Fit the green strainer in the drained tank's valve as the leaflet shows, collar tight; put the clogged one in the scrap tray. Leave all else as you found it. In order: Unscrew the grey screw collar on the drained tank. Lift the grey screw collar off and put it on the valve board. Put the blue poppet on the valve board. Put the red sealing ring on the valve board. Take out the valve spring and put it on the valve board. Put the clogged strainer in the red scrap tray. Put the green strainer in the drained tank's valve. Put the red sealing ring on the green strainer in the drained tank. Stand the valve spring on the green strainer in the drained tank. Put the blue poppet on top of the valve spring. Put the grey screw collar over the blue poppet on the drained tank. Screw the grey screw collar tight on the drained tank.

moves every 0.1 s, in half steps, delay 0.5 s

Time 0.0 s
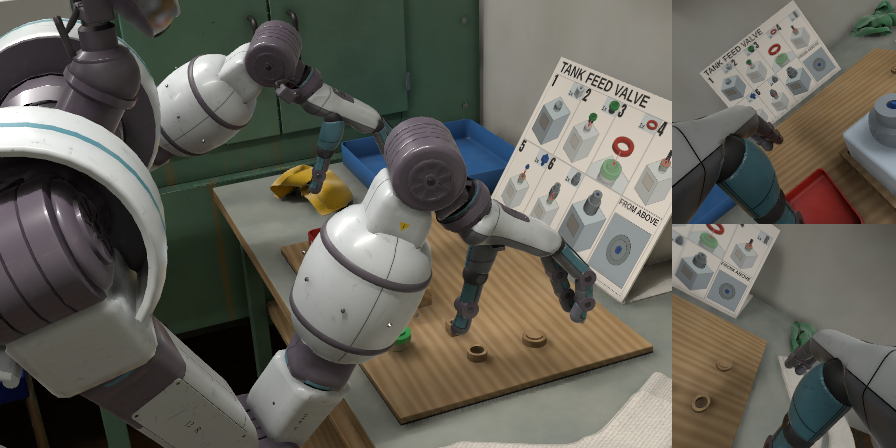C526 R544651488500600500598500518119t521487652i530630654m506630655e458689477 L498649602500600500402500481119t521514652i530370654m506370654e377652622

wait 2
L502500502 B499499500
L506500506 B497498500
L508498506 B496498500
L508498506 B495497500
L511500509 B494496500
L513502511 B492496500
L515500513 B491495500
L515498515 B490494500
L519498515 B489494500
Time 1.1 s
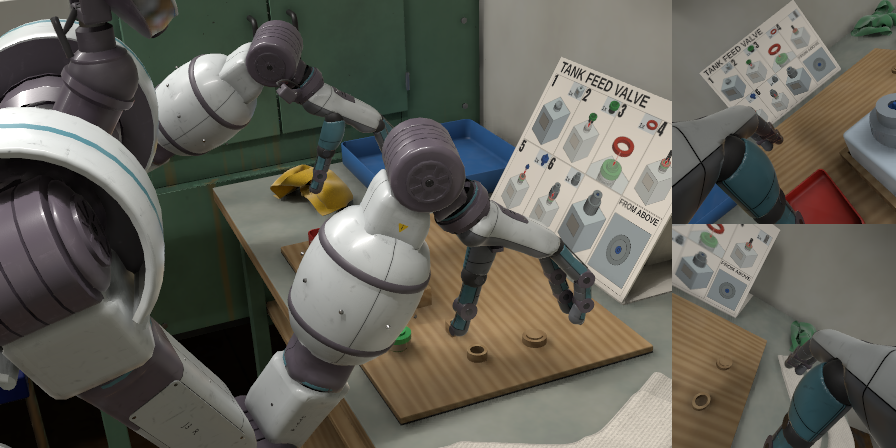C526 R543651487500600500598500518119t521487652i530630654m506630655e457689476 L499649602500600500402500481119t521514652i530370654m506370654e377651622

L521500515 B489494499
L521502519 B488493499
L521500521 B487492500
L523498519 B487492500
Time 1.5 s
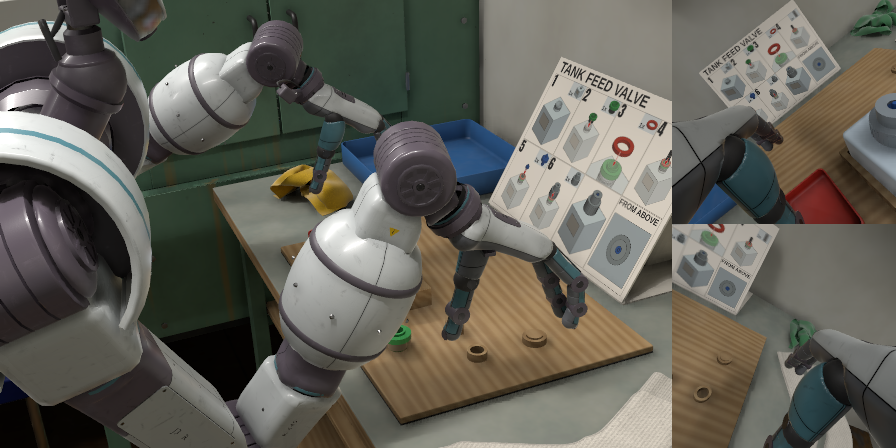C526 R541651485500600499598500518119t521487652i530630654m506630655e454689474 L499649602500600500402500481119t521514652i530370654m506370654e375649621

L523498519 B486492500
L525502523 B486492500
L525502523 B485492500
L525500523 B485492499
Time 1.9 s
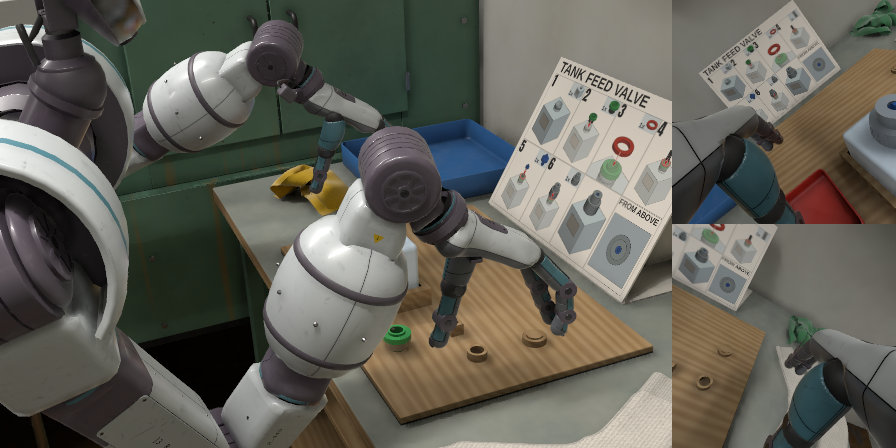C526 R536651481500600499598500518119t521487652i530630654m506630655e450689470 L499649602500600500402500481119t521514652i530370654m506370654e374647620

L525498521 B485491499
L525498521 B486491500
L525500521 B486492500
L523500521 B486492500
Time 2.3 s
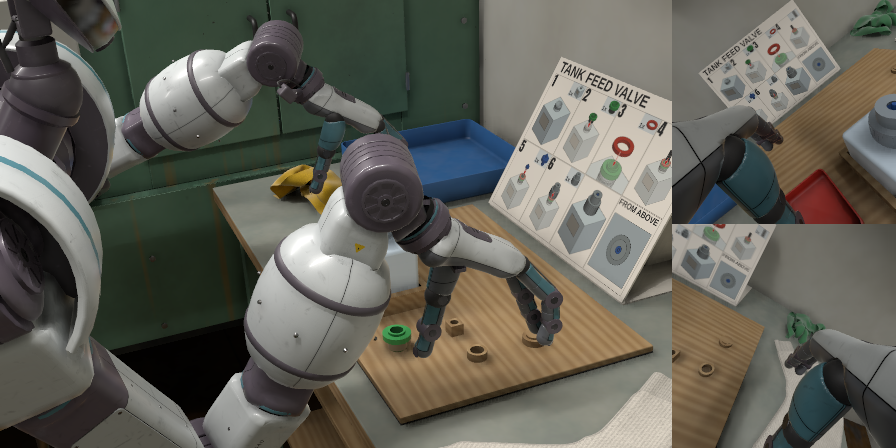C526 R531651476500600500598500518119t521487652i530630654m506630655e445689466 L499649602500600500402500481119t521514652i530370654m506370654e372644617

L521502521 B487492500
L521500519 B488493500
L523500517 B488493499
L521500517 B488493499
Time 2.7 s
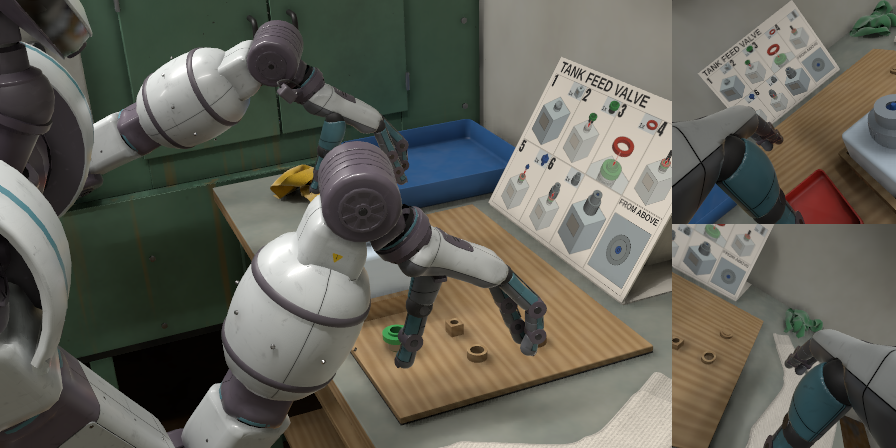C526 R525651471500600500598500518119t521487652i530630654m506630655e439689461 L499649601500600500402500481119t521514652i530370654m506370654e370640615

L517500517 B489494500
L515498513 B491495500
L515500513 B492495500
L515502511 B493496500
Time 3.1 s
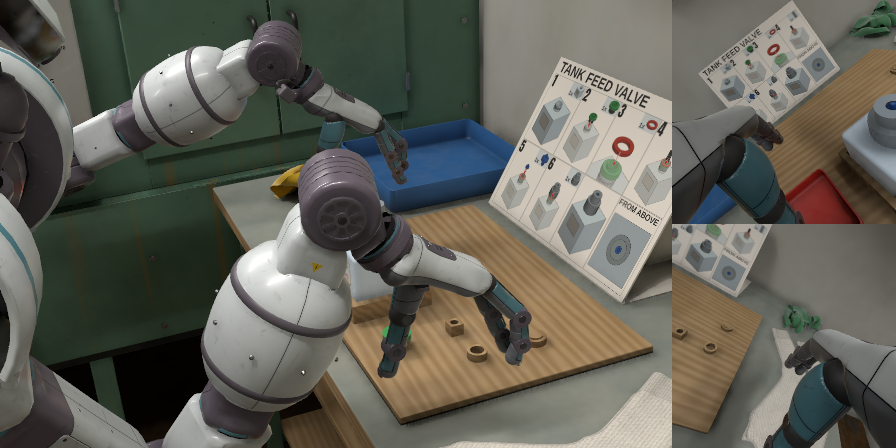C526 R520651467500600500598500518119t521487652i530630654m506630655e434689457 L499649601500600500402500481119t521514652i530370654m506370654e368637613

L513500509 B494496500
L508500508 B495497500
L506500506 B496498500
hold
